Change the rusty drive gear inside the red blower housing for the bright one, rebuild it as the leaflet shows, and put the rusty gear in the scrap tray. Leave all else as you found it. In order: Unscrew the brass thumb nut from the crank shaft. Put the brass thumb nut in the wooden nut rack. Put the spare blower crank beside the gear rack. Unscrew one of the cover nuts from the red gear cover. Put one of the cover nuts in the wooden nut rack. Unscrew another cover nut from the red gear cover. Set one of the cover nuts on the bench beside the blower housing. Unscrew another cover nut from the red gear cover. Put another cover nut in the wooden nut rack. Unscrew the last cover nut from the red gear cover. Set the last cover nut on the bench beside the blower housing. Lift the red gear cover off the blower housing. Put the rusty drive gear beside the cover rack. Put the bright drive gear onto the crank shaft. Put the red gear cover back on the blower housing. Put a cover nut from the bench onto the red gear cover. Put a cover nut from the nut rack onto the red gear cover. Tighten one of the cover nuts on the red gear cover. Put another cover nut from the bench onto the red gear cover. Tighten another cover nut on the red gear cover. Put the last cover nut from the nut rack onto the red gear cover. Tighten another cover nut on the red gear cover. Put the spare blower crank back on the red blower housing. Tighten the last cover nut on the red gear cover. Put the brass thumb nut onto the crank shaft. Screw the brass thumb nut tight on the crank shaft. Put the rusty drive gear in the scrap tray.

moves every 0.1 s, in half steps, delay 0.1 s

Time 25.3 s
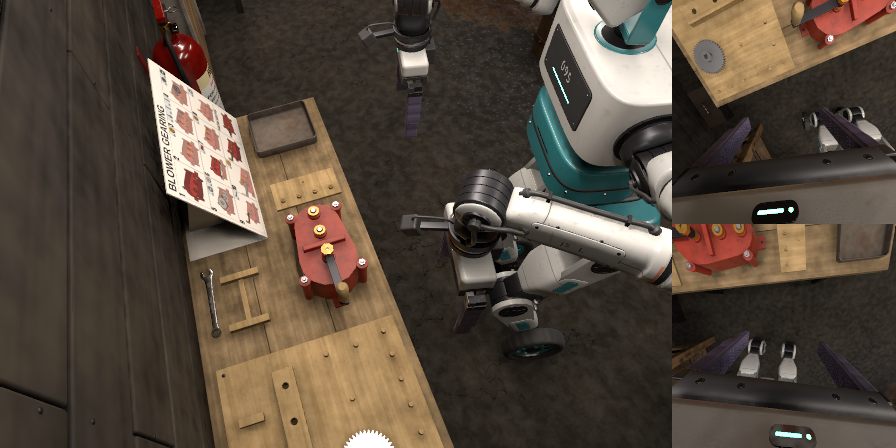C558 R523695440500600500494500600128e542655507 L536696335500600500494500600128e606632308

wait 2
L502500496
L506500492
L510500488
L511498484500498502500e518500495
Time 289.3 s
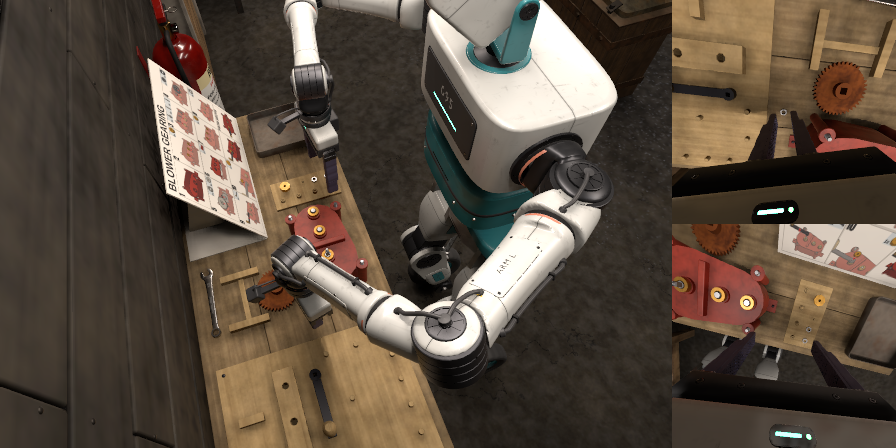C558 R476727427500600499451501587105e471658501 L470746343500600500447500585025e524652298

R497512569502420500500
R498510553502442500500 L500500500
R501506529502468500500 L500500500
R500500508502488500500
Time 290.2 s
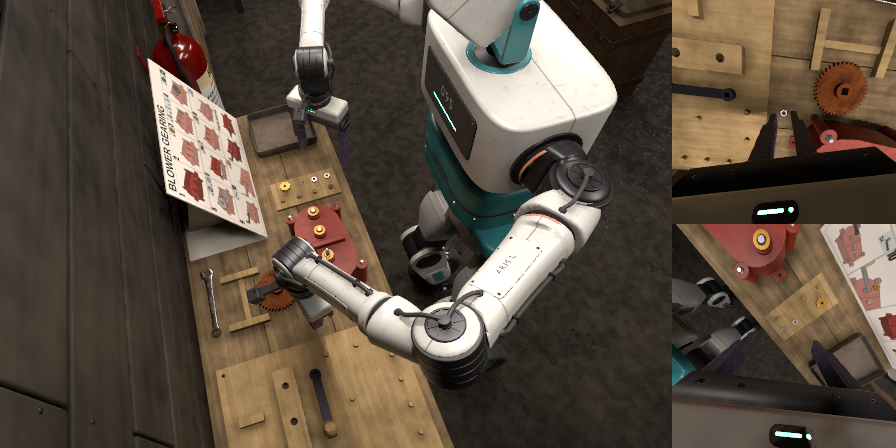C558 R475729441500600500412500547105e480658516 L470746343500600500447500585025e524652298

L498500500
hold
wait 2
R500520502500500500460 L502520500e493502507
R500542502500500500460 L502536500
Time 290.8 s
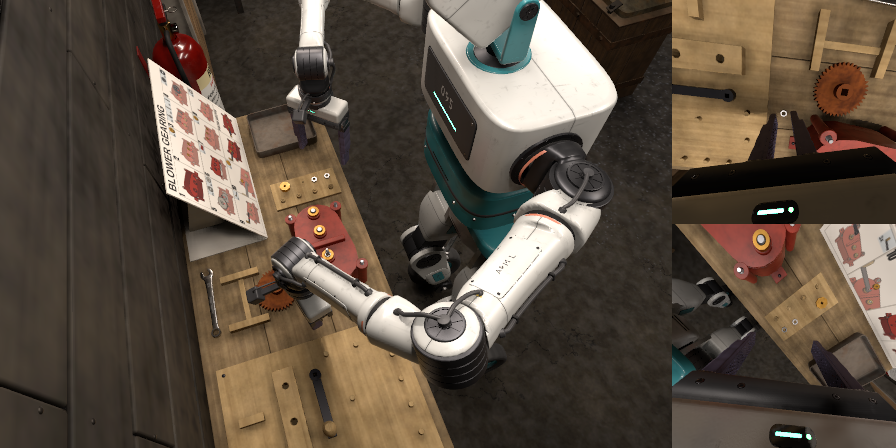C558 R475729441500600500412500547105e480658516 L470746343500600500447500585025e524652298

R498554500500500500460 L500538502
R498554500500500500460 L500530502
R500546500500500500460 L500518500
R500534500500500500460 L500506498
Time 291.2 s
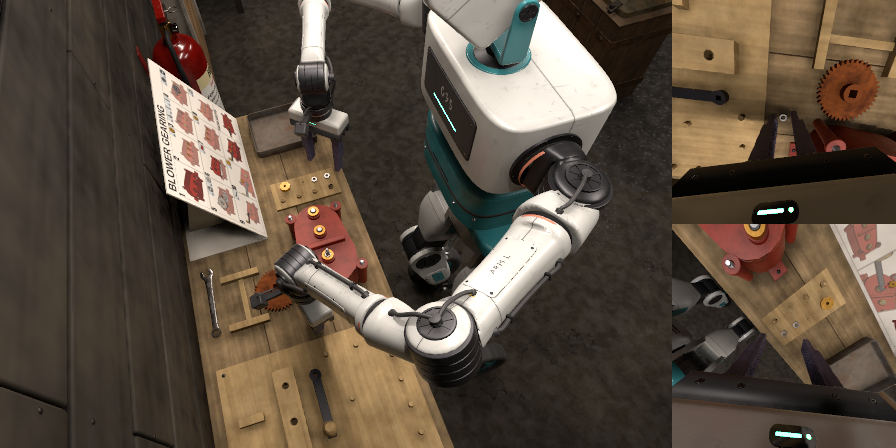C558 R475739441500600500412500547065e480663516 L470753343500600500447500585025e523655299

R500518500
hold
hold
hold
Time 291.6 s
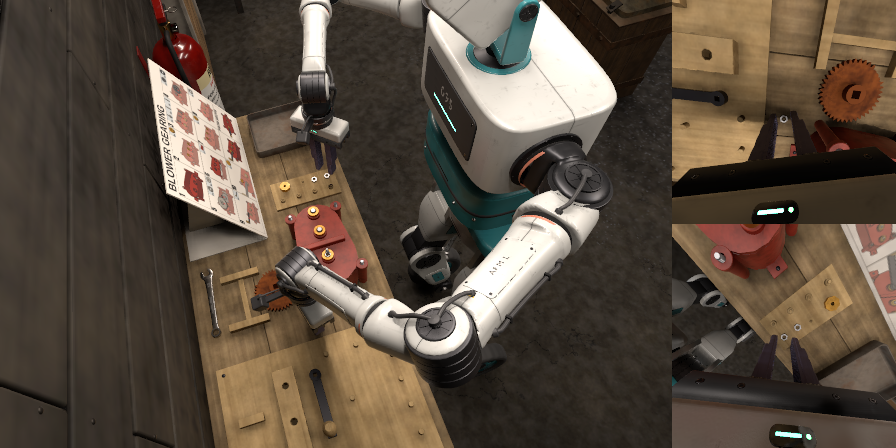C558 R475744441500600500412500547025e480665516 L470754343500600500447500585025e523656299

hold
hold
L500500500500500500475
hold
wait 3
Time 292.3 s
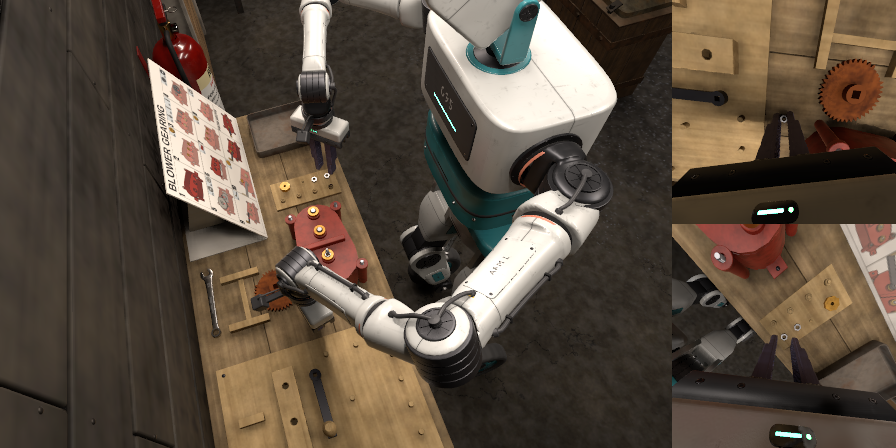C558 R475744441500600500412500547025e480665516 L470754343500600500447500585012e523656299

hold
R500510500 L500486500500498500500
R500528500 L500460500500494500500
R500536500 L500436498500472498500
R500534500e499508496 L501420496500436498500e511460494
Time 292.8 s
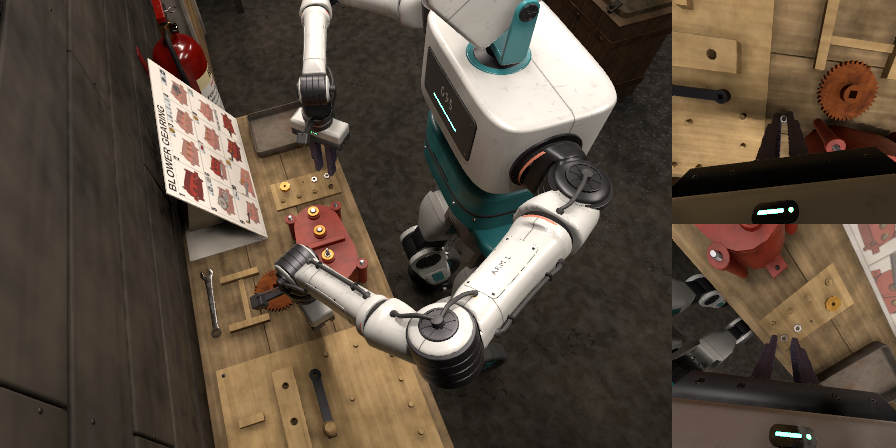C558 R475747441500600500412500547025e480667515 L470750343500600500445500584012e523654298

R500524500 L507422483500410500500e520452490
R500512500 L515434464500400500500
L522448449500398498500
L523456441500402498500
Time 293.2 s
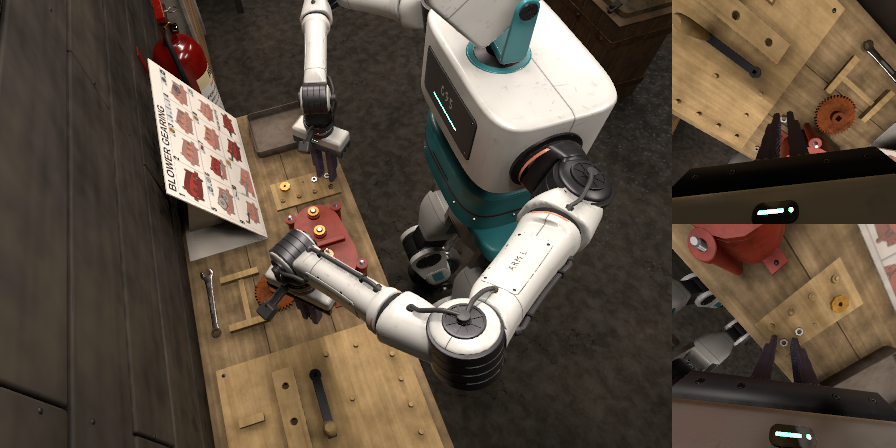C558 R475752442500600500412500547025e480668515 L471734339500600500407500537012e529645295

L522466445500416498500
L518474457498436500500e536482482
L511484474498460500500
L504494489500482500500
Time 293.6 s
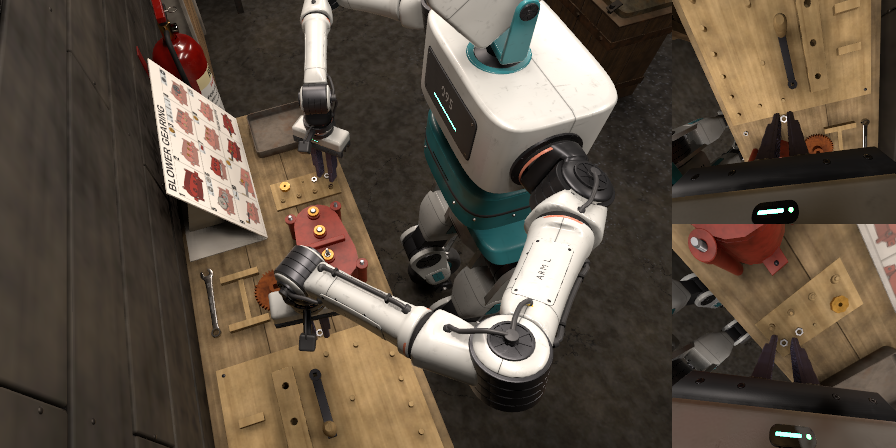C558 R475752441500600500412500547025e480668515 L476726327500600500403500475012e539641289

hold
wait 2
R500500500500500500475
hold
hold
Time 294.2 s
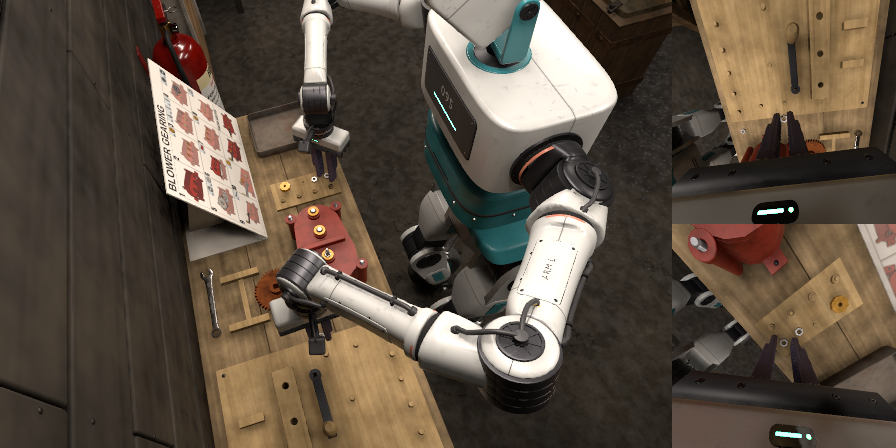C558 R475752442500600500412500547025e480668515 L477725326500600500405500468012e540641288

hold
hold
hold
R500488500 L495500513
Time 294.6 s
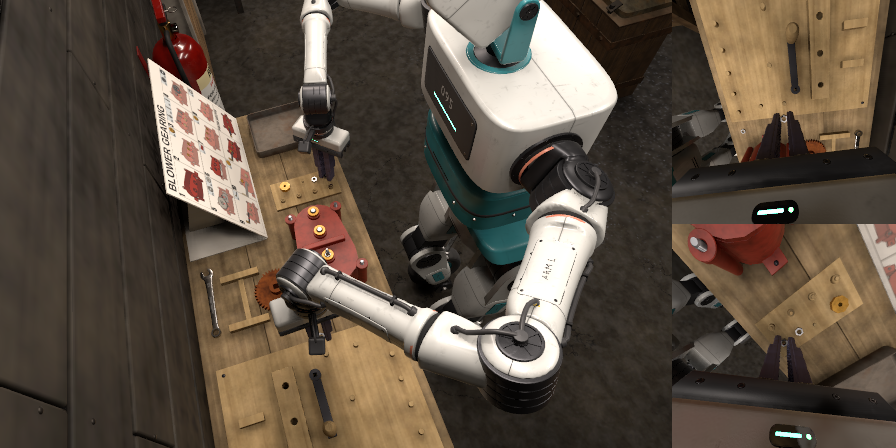C558 R475752442500600500412500547012e480668515 L477725326500600500405500468012e540641288

R502466500 L489498535
R500442500 L481496559500498500500
R498422500500496500500 L475494581
R494418499 L470494594500498500500e435488553
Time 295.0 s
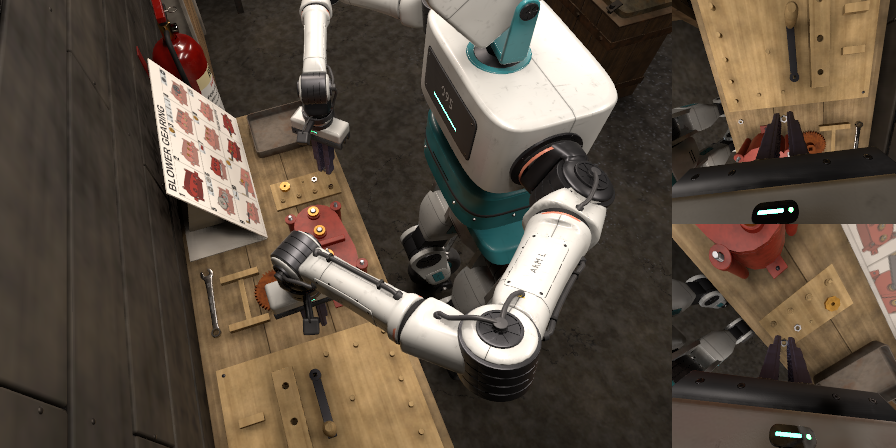C558 R475743441500600500412500547012e480665516 L474725335500600500406500467012e535640292

R491426496500496500500 L469494598500496500500e436486559
R487442495500496500500 L471500588
R487456495500496498500 L476510573
R491472496 L485522550
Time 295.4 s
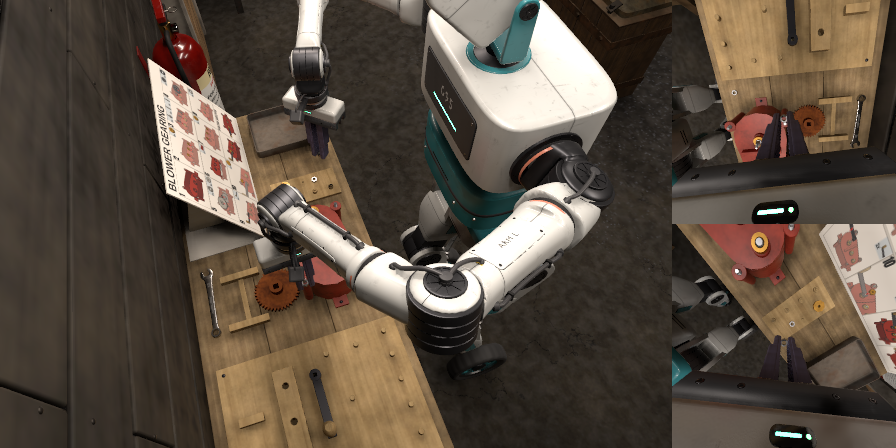C558 R473728441500600499410500544012e480659516 L467724355501600500406501465012e521638304

R494488497 L492530523
L499528504
hold
hold
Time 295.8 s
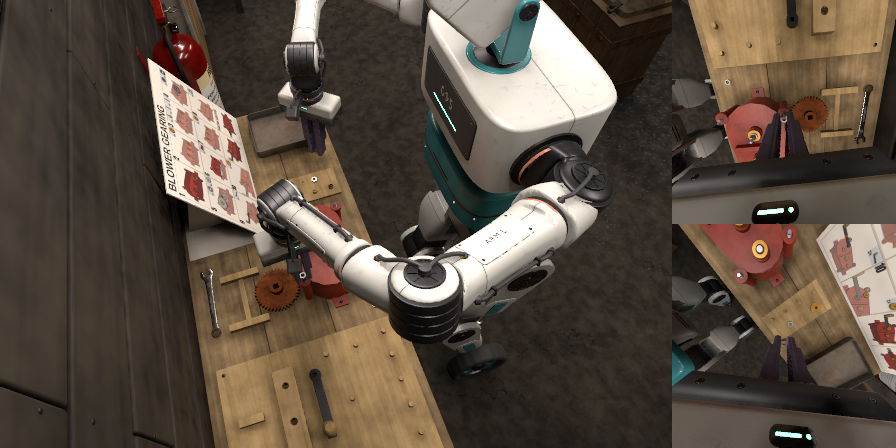C558 R472725440500600500410500544012e479657515 L466730360500600500406500465012e516641308

hold
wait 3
R500502500
hold
hold
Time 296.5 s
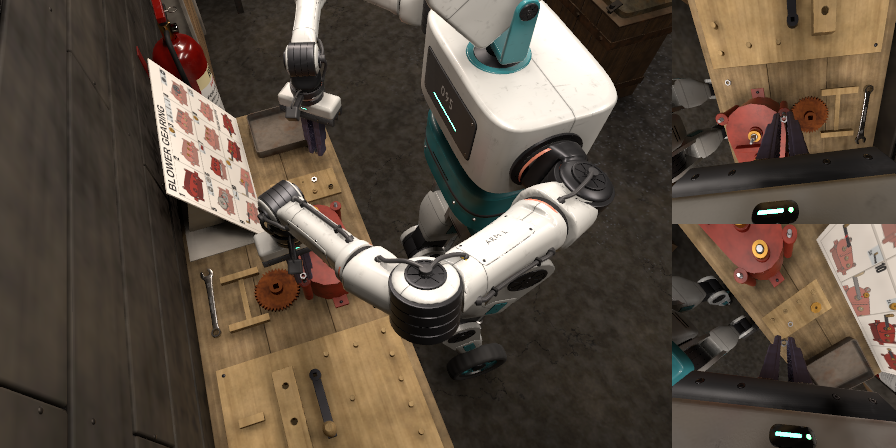C558 R472725440500600500410500544012e479657515 L466730360500600500406500465012e516641308

hold
L500504500
L500506500
L500508500
L500508500
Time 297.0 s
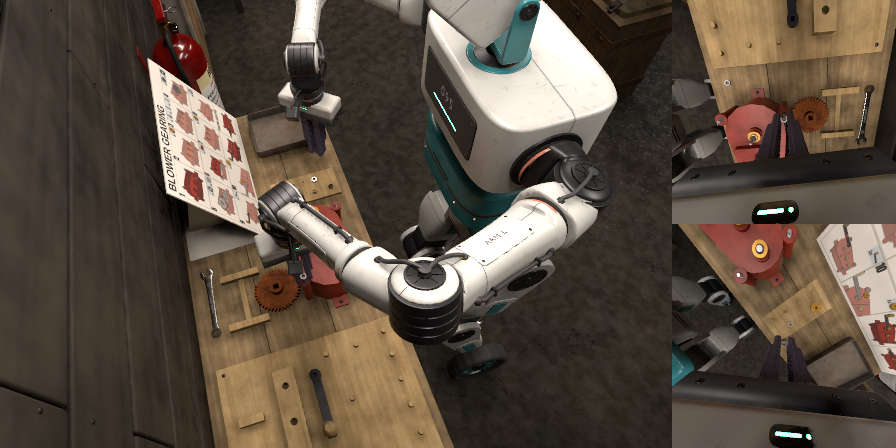C558 R472725440500600500410500544012e479658515 L466731360500600500406500465012e516642308

L500510500
L498508500500506500500
L500506502500548500500e498502502
L500502502500592500500
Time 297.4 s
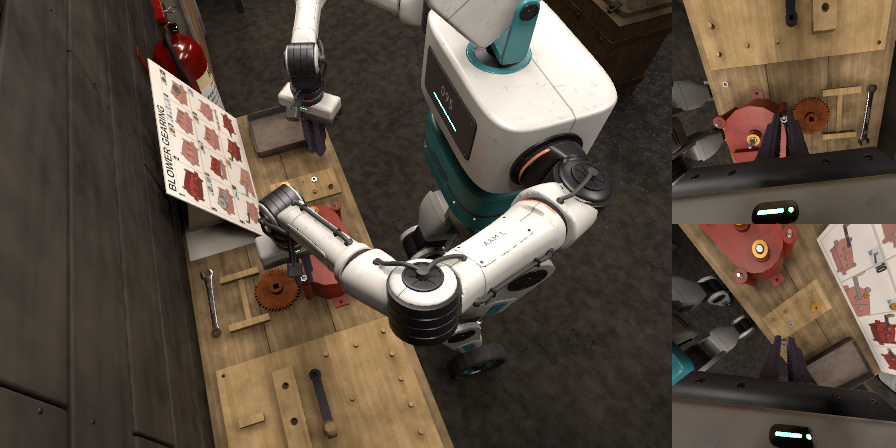C558 R472725440500600500410500544012e479657515 L466732360500600500404500471012e516643308

L500502502500612500500
L498502502502616500500e501512496
L498502502502618500500
L498502502500618500500e500508498
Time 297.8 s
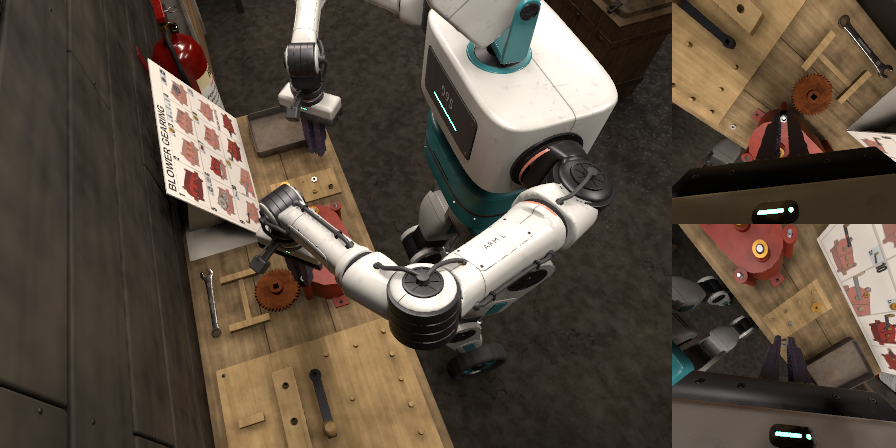C558 R472726440500600500410500544012e479657515 L466732360500600500414500551012e516645308

L498502502500618500500
L498502502502616500500
L498502502502616500500e500506498
L498502502500618500500
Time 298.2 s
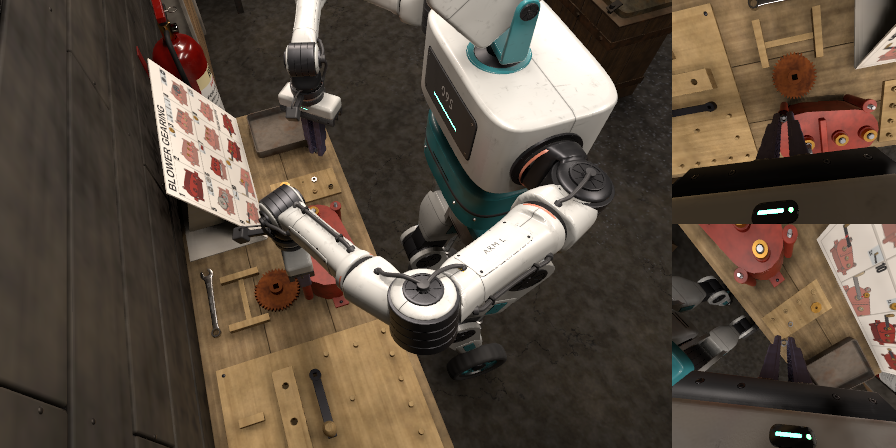C558 R472725440500600500410500544012e479658515 L466732359501600500484500599012e516647307

L498502502500618500500
L498502502502616500500e500506498
L497502504502616500500
L497502504502618500500
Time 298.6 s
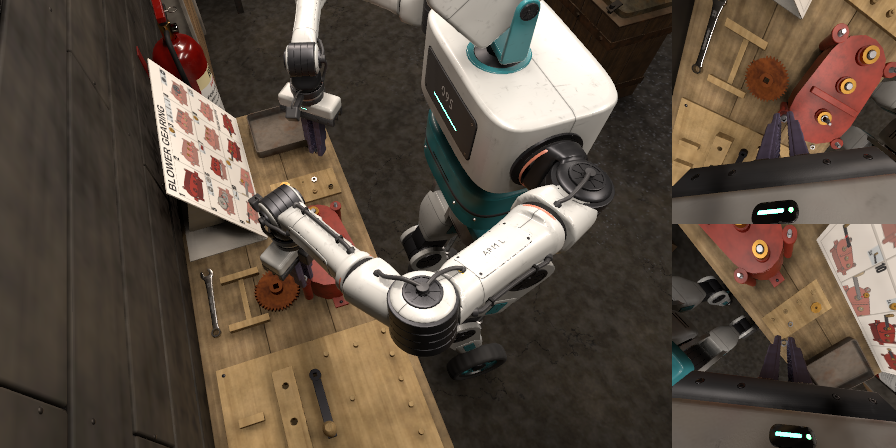C558 R472725440500600500410500544012e479657515 L466732359501600500566500575012e516648307

L497502504502618500500e500510498
L497502504502616500500
L499502504502616500500e503504496
L499502504502618500500
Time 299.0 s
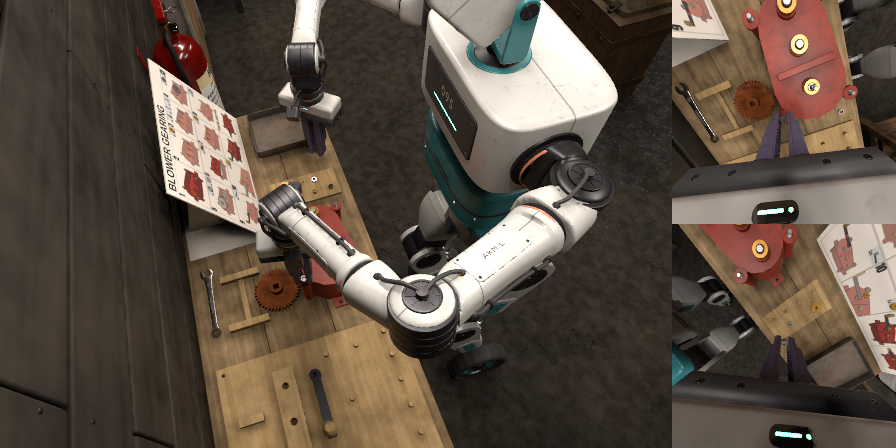C558 R472725440500600500410500544012e479657515 L466733359501600499600499497012e516650306

L499502504502618500500
L499502504502616500500e500506498
L499502504502618500500
L499502504502618500500e503504496
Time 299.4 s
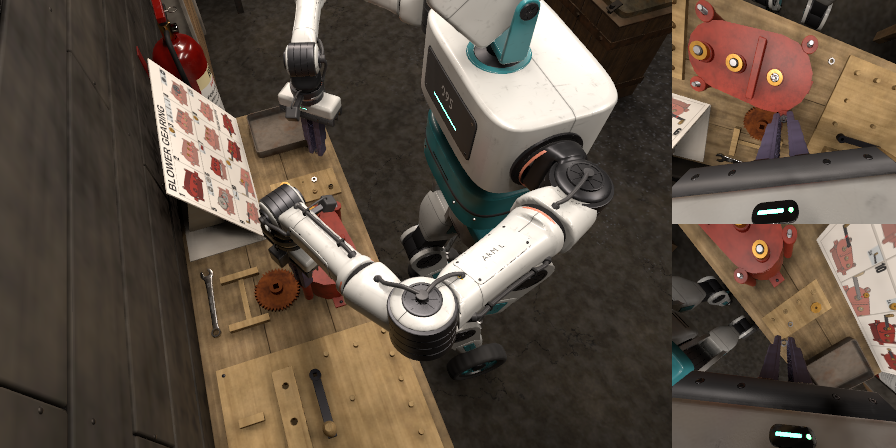C558 R472725440500600500410500544012e479657515 L466733359500600499562499421012e516651306

L499502504502616498500
L500502502502616498500e500502500
L500502502502616500500
L500502502502608500500
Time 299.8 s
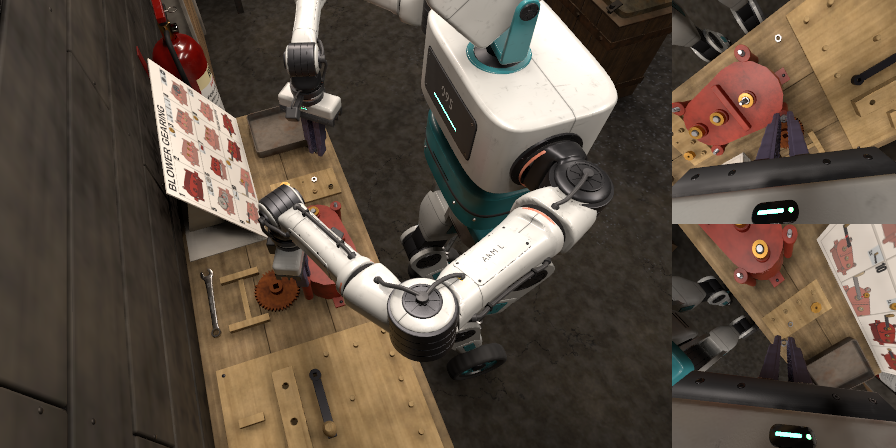C558 R472725440500600500410500544012e479657515 L466733359500600500478500402012e516652306

L500502502500568500500
L500502502500524500500
hold
hold
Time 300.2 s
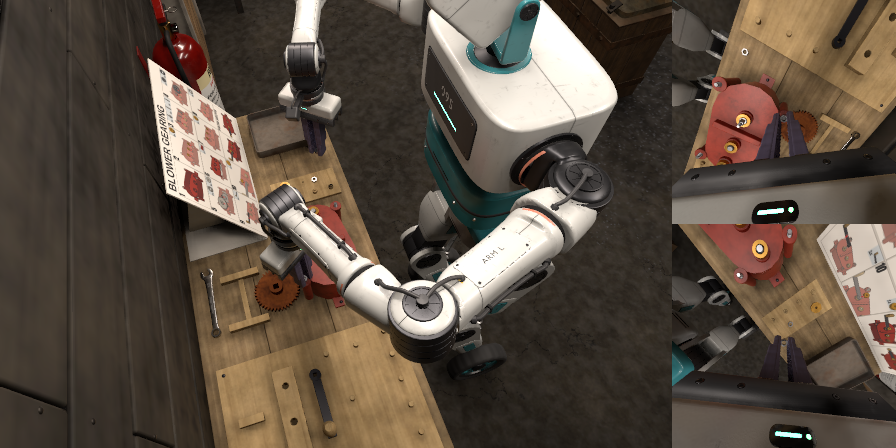C558 R472725440500600500410500544012e479657515 L466733360500600500441500419012e516653306

L500502502500500500515
L500502502500500500509
hold
hold
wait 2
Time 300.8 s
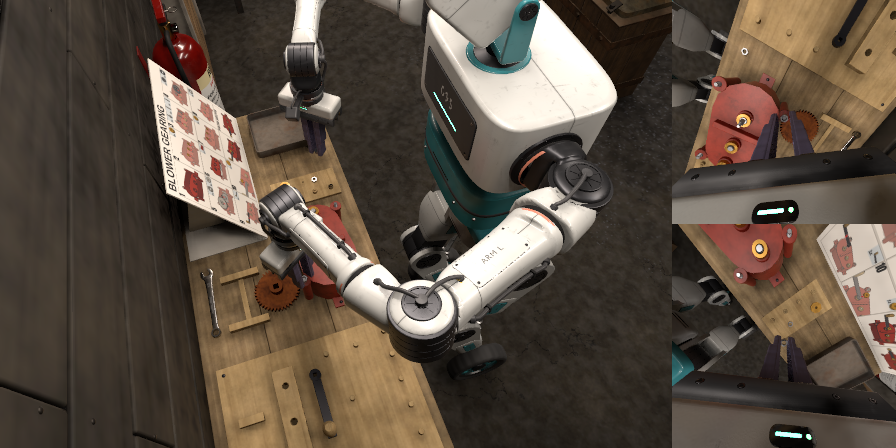C558 R472725440500600500410500544012e479657515 L466733360500600500441500420021e516653306

L500500500500490500500
L500500500500450500500e500496500
L500500500500406500500
L500500500500388500500e500490502
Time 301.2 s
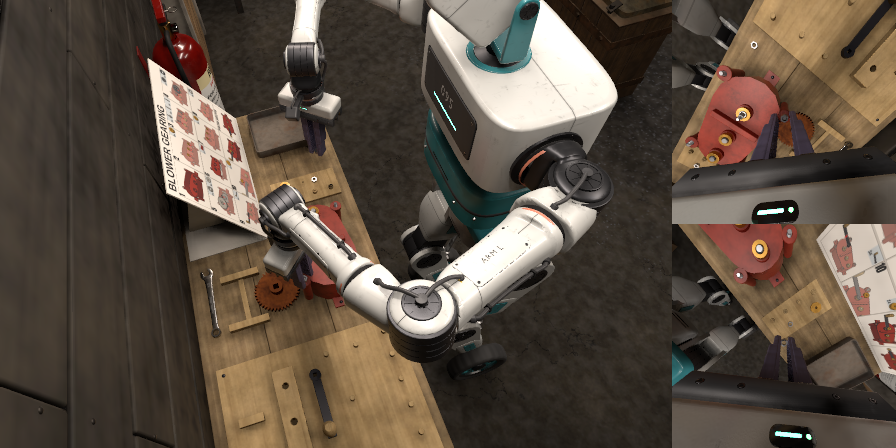C558 R472725440500600500410500544012e479657515 L466733360500600500463500407021e516653306

L500500500500384500500
L500498500500382500500
L500500500500382500500e500498500
L500502498500384500500
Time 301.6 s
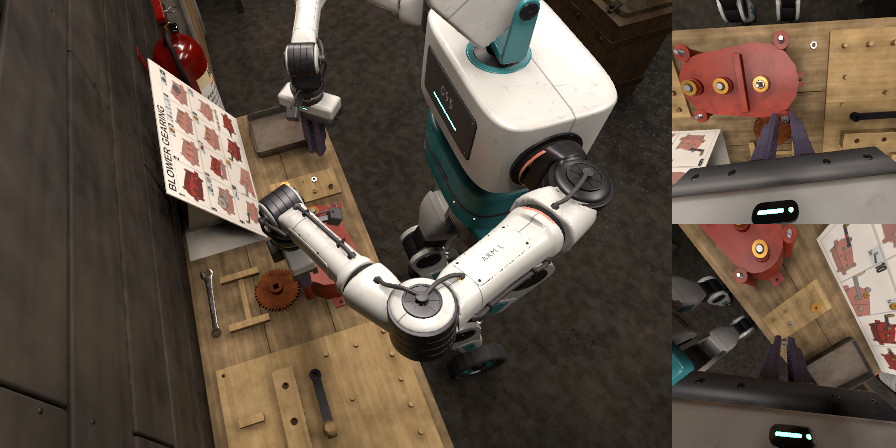C558 R472725440500600500410500544012e479657515 L466733360500600500549500413021e516652306

L500500500500384500500e500490502
L500500500498384500500
L500498500498384500500
L500500500500382500500e502494498
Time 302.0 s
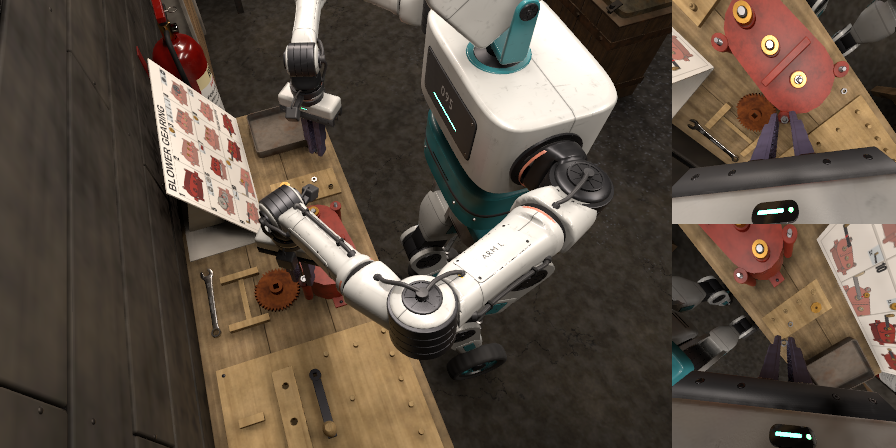C558 R472725440500600500410500544012e479658515 L466733360500600500598500482021e516650306

L500500500500382500500
L500500500500384500500
L500500500500384500500e500490502
L500500500500382500500
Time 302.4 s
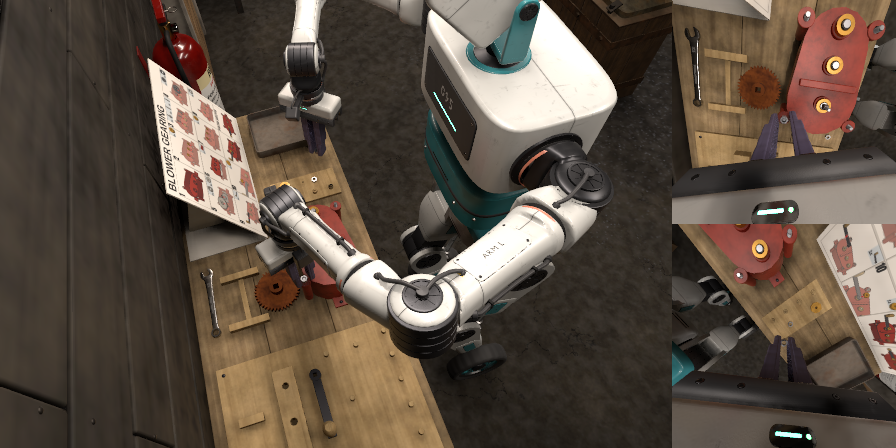C558 R472725440500600500410500544012e479658515 L466733360500600500576500565021e516650306

L500500500500382500500
L500500500500384500500e500492502
L500500500500384500500
L500500500500384500500e499488504
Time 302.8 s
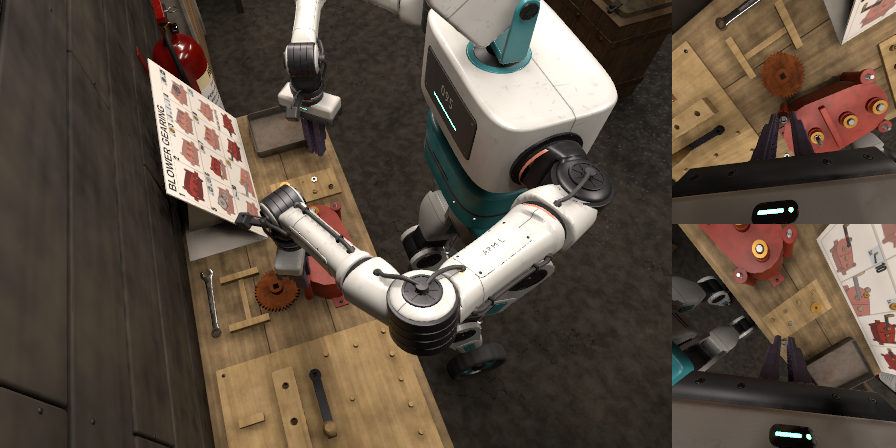C558 R472725440500600500410500544012e479657515 L466733360500600500498500600021e516648307

L500502500500384498500
L500498500500382500500
L500500500500382500500e502490500
L500500500500384500500
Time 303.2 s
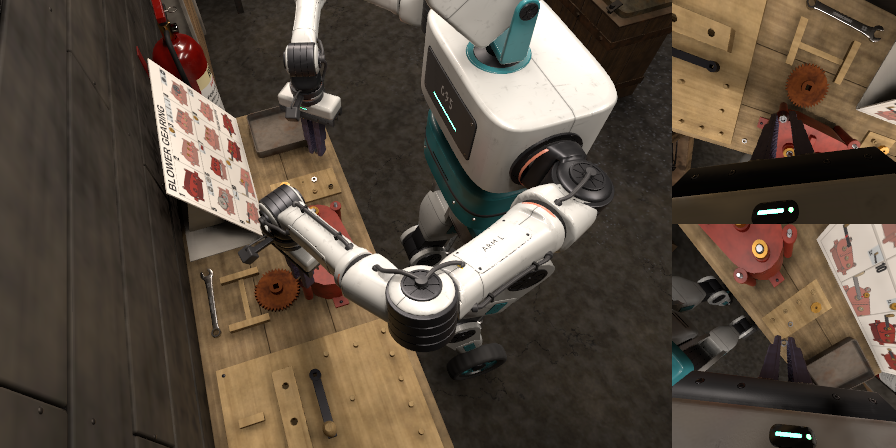C558 R472726440500600500410500544012e479657515 L466733360500600500421500561021e516646307

L500500500500384500500
L500500500500384500500e499484506
L500500500500392500500
L500498500500432500500
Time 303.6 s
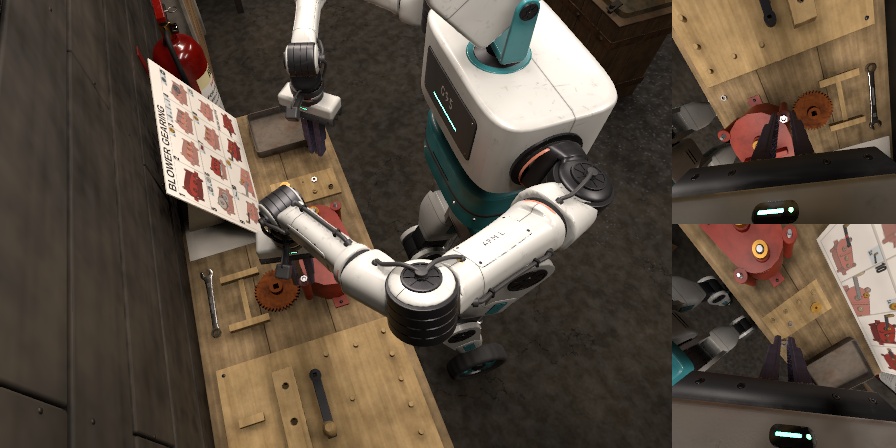C558 R472725440500600500410500544012e479657515 L466733360501600500402501479021e516643308

L500500500500476500500
hold
hold
L500500500500500500479
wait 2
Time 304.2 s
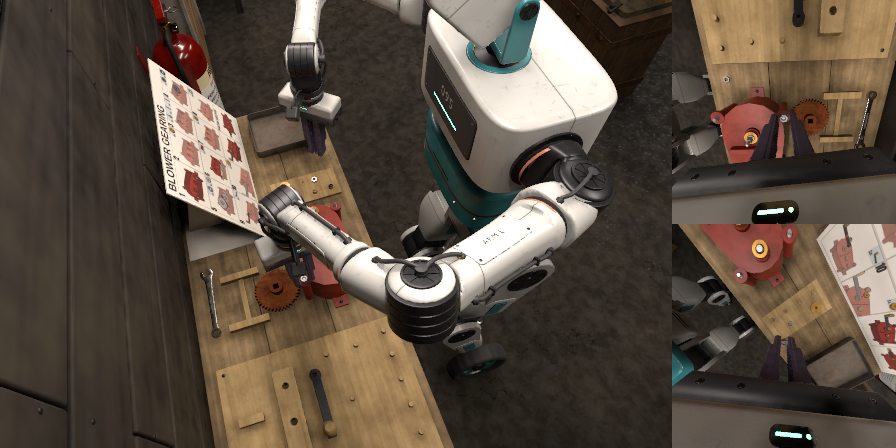C558 R472725440500600500410500544012e479657515 L466733360501600500409501459021e516643309

hold
L500500500500508502500
L500500500500550502500
L500500500500594500500
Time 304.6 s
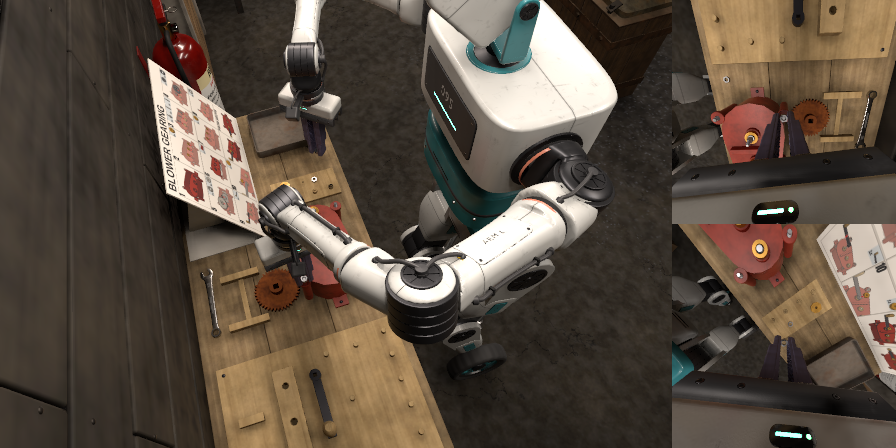C558 R472725440500600500410500544012e479657515 L466733360500600500408500461014e516643309

L500500500500614500500e501510496
L500500500500616500500
R500500500 L500500500500616500500e500506498
L498500500500618500500
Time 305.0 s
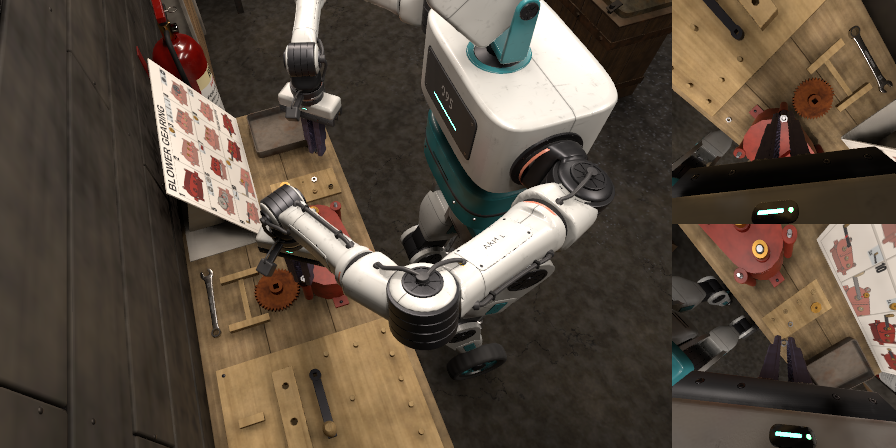C558 R472725440500600500410500544012e479657515 L466733360500600500408500538014e516645307

L498500500500618500500
L498500500500616500500e500508498
L498500500500616500500
L498500502500618500500e500506498
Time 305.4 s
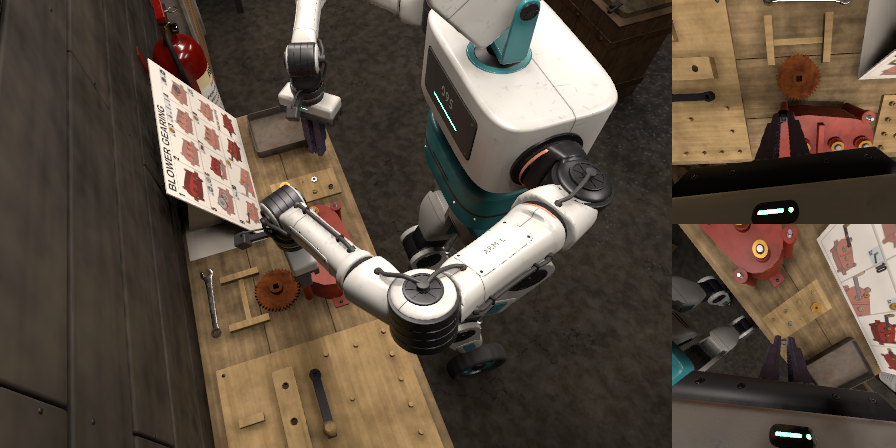C558 R472725440500600500410500544012e479657515 L466733360500600500471500596014e516647307

L498500502502618500500
L498500502502616500500e500506498
L497500504502616500500
L497500504500618500500
